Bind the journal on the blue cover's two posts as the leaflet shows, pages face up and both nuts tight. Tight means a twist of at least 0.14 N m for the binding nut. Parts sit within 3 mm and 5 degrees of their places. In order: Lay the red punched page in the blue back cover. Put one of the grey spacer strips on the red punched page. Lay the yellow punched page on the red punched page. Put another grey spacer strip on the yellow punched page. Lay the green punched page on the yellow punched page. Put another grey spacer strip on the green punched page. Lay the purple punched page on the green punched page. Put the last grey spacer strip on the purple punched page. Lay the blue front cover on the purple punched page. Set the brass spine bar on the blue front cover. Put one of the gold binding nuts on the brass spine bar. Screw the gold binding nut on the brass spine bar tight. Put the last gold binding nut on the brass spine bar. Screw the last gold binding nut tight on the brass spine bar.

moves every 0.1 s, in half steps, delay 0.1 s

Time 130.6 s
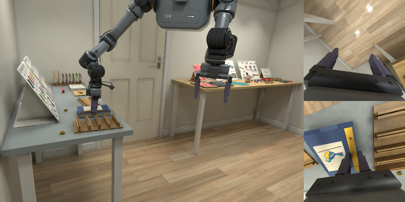C515 R426590509493600496539499408026e428498584 L557544428500600500595500470094e582506513

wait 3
R498494500500498500500
R492484503500496500510
R477478509502488500500
R462476517502480500500
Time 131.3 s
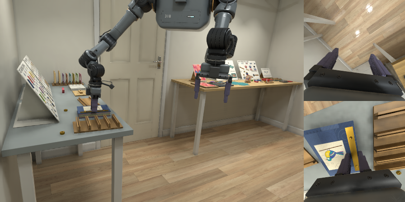C515 R424588510493600496541499409026e426496585 L557544428500600500595500470094e582506513

R440480522502472498500
R423486528504466498500
R415490529504466498500
R415494529504466498500
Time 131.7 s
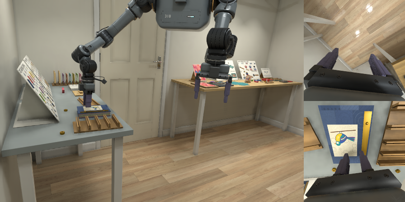C515 R410584515495600497561500420036e419489587 L557544428500600500595500470094e582506513

R415498529504464498500
R412498525504464498500
R412502525504466498500
R420508524502468498500
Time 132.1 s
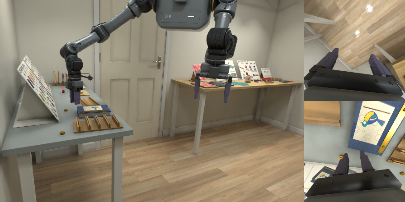C515 R391583521498600499580500440036e415483584 L557544428500600500595500470094e582506513

R442514519502474498500
R463516513502482500500
R482512504
R494508503500496502500
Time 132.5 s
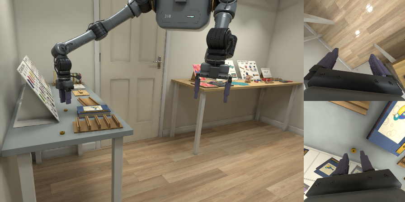C515 R379586525500600500589500454036e414482580 L557544428500600500595500470094e582506513

hold
R500502500500500500500
hold
hold
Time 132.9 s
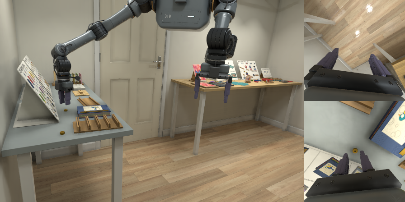C515 R379587525500600500589500455036e414482579 L557544428500600500595500470094e582506513

hold
R502508500
R502518500
R504528498
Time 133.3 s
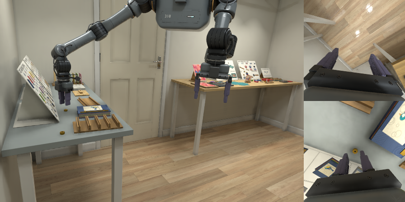C515 R379589525500600500589500455036e415483578 L557544428500600500595500470094e582506513

R504534498
R502534498
R500530500
R500520500
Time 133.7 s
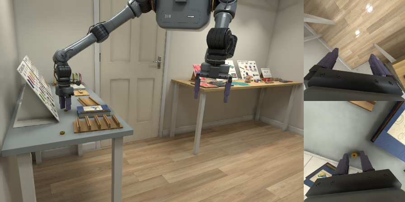C515 R380596525500600500589500455036e418485573 L557544428500600500595500470094e582506513

R502510500
hold
hold
R498500500500500500464
hold
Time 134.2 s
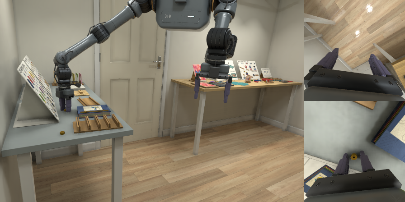C515 R380597525500600500589500455036e419486572 L557544428500600500595500470094e582506513

hold
hold
hold
hold
hold
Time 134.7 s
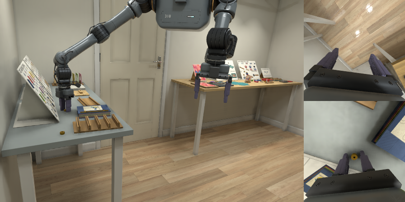C515 R380597525500600500589500455032e419486572 L557544428500600500595500470094e582506513

hold
hold
hold
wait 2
R502492500
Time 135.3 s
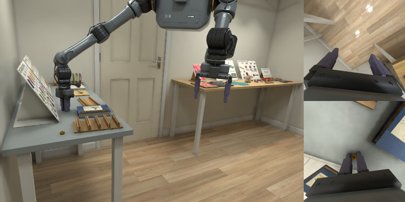C515 R380597525500600500589500455018e419486572 L557544428500600500595500470094e582506513

R504480498500498500500
R512470498500492500500
R524462497500484500500
R542462495500474500500
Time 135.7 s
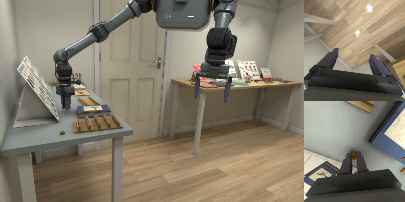C515 R383591524499600499592500461018e416484579 L557544428500600500595500469094e582506513

R555466491502468500500e484484530
R565472490502464498500
R567474491500464498500
R567476491500464498500
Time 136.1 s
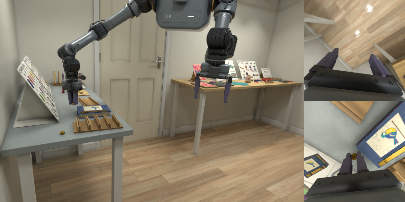C515 R396584522500600500599500486018e413481585 L557544428500600500595500470094e582506513

R567478488500464500500
R568480483500464500500
R571484487500464500500
R571490487500464498500
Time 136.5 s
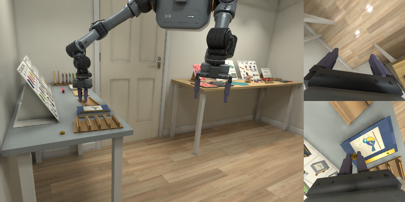C515 R411580519499600499599501514018e413481587 L557544428500600500595500470094e582506513

R571496487502464498500
R573496485500466500500
R571494485500466500500
R567498489500464500500
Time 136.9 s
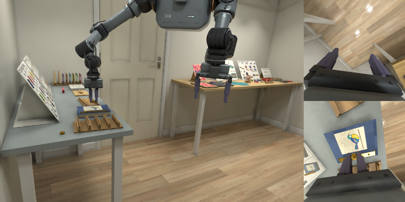C515 R427579516500600500592500540018e415484584 L557544428500600500595500470094e582506513

R557504489500466500500
R543508493500474500500
R528510496500484500500
R514508500500492500500
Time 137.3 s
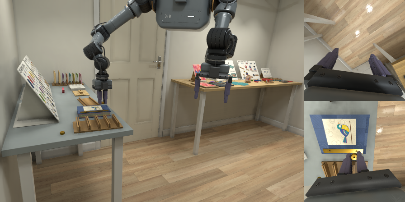C515 R437580514500600500582500557018e417486581 L557544428500600500595500470094e582506513

R504506499
R500504500
hold
hold
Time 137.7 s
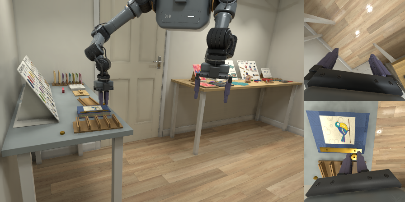C515 R438581514500600500581500558018e418487581 L557544428500600500595500470094e582506513

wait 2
R500508502
R500518502
R500522502
R500520500
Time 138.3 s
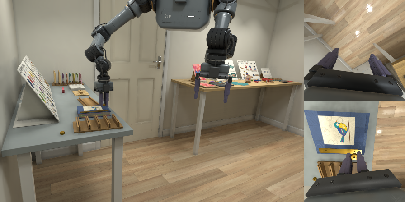C515 R438584514500600500581500558018e419488581 L557544428500600500595500470094e582506513

R500516500
R500512500
R502510500
R502510500
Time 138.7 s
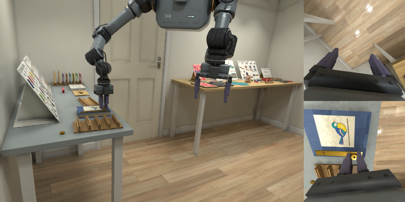C515 R438587514500600500581500558018e420489580 L557544428500600500595500470094e582506513

R500508500
R498506500
hold
hold
